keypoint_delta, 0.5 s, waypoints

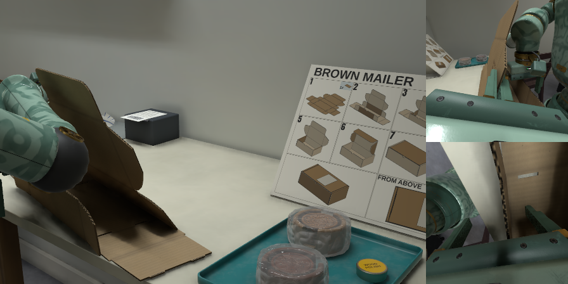R -362 400 935, -1 100 -1, 74 2 68, 110. L -340 272 1072, 53 -4 -85, -81 28 -52, 4. Base. Camera 1196, 0 28 96, 100 0 0

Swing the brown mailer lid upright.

R503507502491495491497504497 L505515495475510491469510481 B500500500
